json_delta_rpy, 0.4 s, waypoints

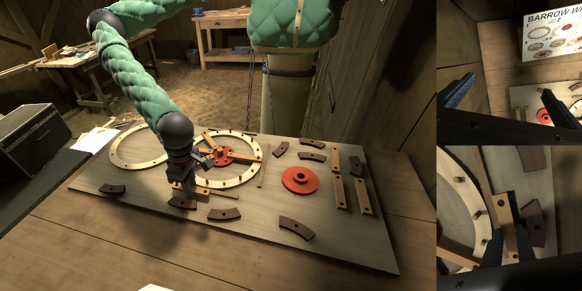R 785 -134 47, 0 0 -100, 100 9 0, 21. L 948 374 431, 20 2 -98, -24 -97 -7, 110. Camera 1092 141 531, -68 -36 -64, -40 91 -9

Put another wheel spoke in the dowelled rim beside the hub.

{"right": {"position": {"x": -38.1, "y": 27.7, "z": 38.5}, "rotation": {"roll": 0.3, "pitch": 0.2, "yaw": -13.5}, "grip": 0.00}, "left": {"position": {"x": -0.6, "y": 0.1, "z": 0.4}}}
